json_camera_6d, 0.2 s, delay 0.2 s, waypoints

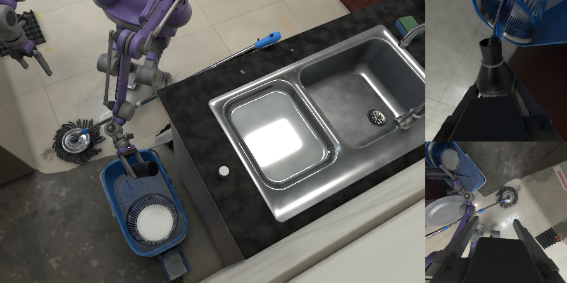R -611 -253 1102, -6 40 92, -95 -29 7, 80. L -316 143 1389, 55 82 -18, 57 -21 79, 64. Camera 1751, 6 -40 -92
{"right": {"position": [-0.611, -0.253, 1.102], "rotation": [-0.297, 0.869, -0.397, -0.953, -0.294, 0.070], "gripper": 0.080}, "left": {"position": [-0.316, 0.143, 1.389], "rotation": [-0.608, 0.535, 0.587, 0.575, -0.213, 0.790], "gripper": 0.064}}

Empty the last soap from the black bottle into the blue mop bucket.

{"right": {"position": [-0.611, -0.253, 1.102], "rotation": [-0.297, 0.869, -0.397, -0.953, -0.294, 0.070], "gripper": 0.080}, "left": {"position": [-0.332, 0.151, 1.383], "rotation": [-0.407, 0.485, 0.774, 0.729, -0.339, 0.595], "gripper": 0.055}}
